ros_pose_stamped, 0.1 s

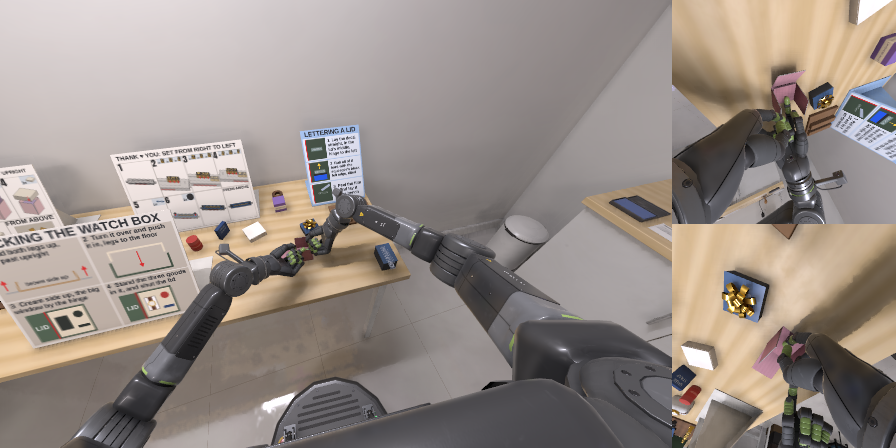R 536 9 72, 0 96 -26, 0 -26 -96, 0, tips 33 78 95, 29 108 121, 5 40 64, -10 38 59, -22 37 55. L 498 3 128, 57 -81 15, -9 11 99, 0, tips 33 -78 95, 29 -110 122, 5 -41 64, -10 -38 58, -22 -37 55. Base. Camera 69 -16 654, 67 -13 -73, -20 -98 0
right_pose: {position: {x: 0.5364, y: 0.0091, z: 0.0716}, orientation: {x: -0.794, y: -0.001, z: 0.000, w: 0.607}}
right_gripper: {position: 0.0000}
right_thumb: {thumb_x: 0.0332, thumb_y: 0.0784, thumb_z: 0.0949}
right_index: {index_x: 0.0286, index_y: 0.1081, index_z: 0.1213}
right_middle: {middle_x: 0.0055, middle_y: 0.0405, middle_z: 0.0636}
right_ring: {ring_x: -0.0096, ring_y: 0.0378, ring_z: 0.0587}
right_little: {little_x: -0.0219, little_y: 0.0373, little_z: 0.0546}
left_pose: {position: {x: 0.4982, y: 0.0034, z: 0.1283}, orientation: {x: 0.624, y: 0.194, z: 0.231, w: 0.721}}
left_gripper: {position: 0.0000}
left_thumb: {thumb_x: 0.0331, thumb_y: -0.0783, thumb_z: 0.0949}
left_index: {index_x: 0.0288, index_y: -0.1099, index_z: 0.1220}
left_middle: {middle_x: 0.0051, middle_y: -0.0405, middle_z: 0.0637}
left_ring: {ring_x: -0.0101, ring_y: -0.0381, ring_z: 0.0585}
left_little: {little_x: -0.0218, little_y: -0.0372, little_z: 0.0547}
base: {forward: 0.0000, left: 0.0000, turn_left: 0.000}

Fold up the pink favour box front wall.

right_pose: {position: {x: 0.5358, y: 0.0084, z: 0.0727}, orientation: {x: -0.793, y: 0.000, z: 0.001, w: 0.609}}
right_thumb: {thumb_x: 0.0326, thumb_y: 0.0791, thumb_z: 0.0949}
right_index: {index_x: 0.0286, index_y: 0.1100, index_z: 0.1204}
right_middle: {middle_x: 0.0055, middle_y: 0.0403, middle_z: 0.0645}
right_ring: {ring_x: -0.0096, ring_y: 0.0381, ring_z: 0.0585}
right_little: {little_x: -0.0219, little_y: 0.0371, little_z: 0.0544}
left_pose: {position: {x: 0.4976, y: 0.0037, z: 0.1235}, orientation: {x: 0.626, y: 0.197, z: 0.227, w: 0.719}}
left_thumb: {thumb_x: 0.0336, thumb_y: -0.0778, thumb_z: 0.0952}
left_index: {index_x: 0.0288, index_y: -0.1199, index_z: 0.1160}
left_middle: {middle_x: 0.0051, middle_y: -0.0404, middle_z: 0.0645}
left_ring: {ring_x: -0.0102, ring_y: -0.0381, ring_z: 0.0585}
left_little: {little_x: -0.0214, little_y: -0.0371, little_z: 0.0554}
base: {forward: -0.0001, left: -0.0001, turn_left: 0.000}
